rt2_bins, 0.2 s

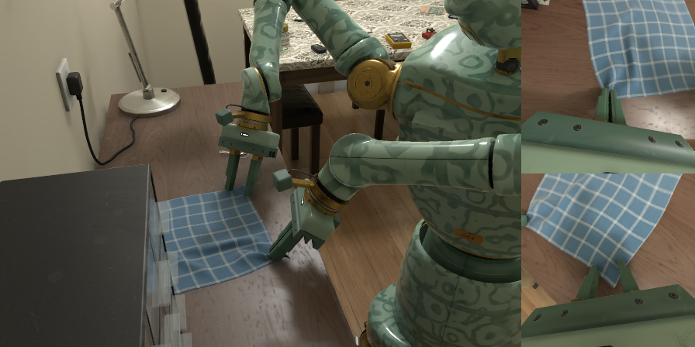R 446 -394 816, 50 6 -86, 12 -99 0, 34. L 562 -223 817, 34 -46 -82, -81 -58 -1, 2. Camera 1085 145 1388, -67 -51 -54, -58 81 -4

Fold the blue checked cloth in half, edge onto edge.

0 129 129 129 128 129 128 195 128 128 128 128 128 128 250
